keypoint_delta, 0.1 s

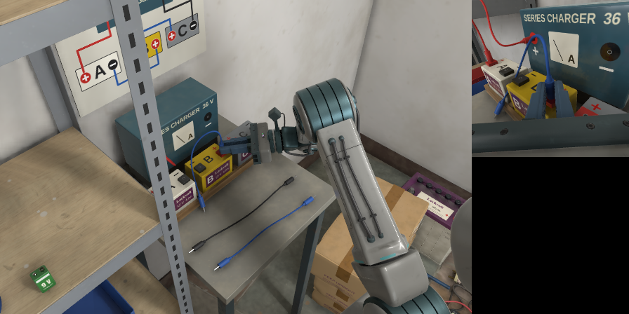R -35 798 813, -99 16 -1, -1 0 100, 12. Base. Camera 907, 0 72 70, 100 1 0

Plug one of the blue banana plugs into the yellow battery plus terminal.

R499499500500500486500501514
